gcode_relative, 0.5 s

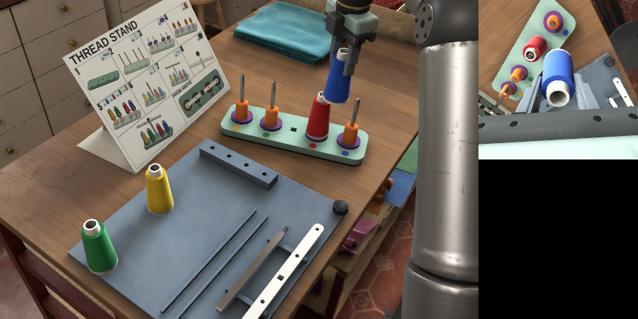R 414 -461 267, 0 0 -100, -86 50 0, 43. Base. Camera 103 335 762, 42 -60 -68, -81 -59 1

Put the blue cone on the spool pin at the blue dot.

G91 G1 X-27.3 Y-58.2 Z-0.5 A-0.1 B0.1 C0.1 S32.7
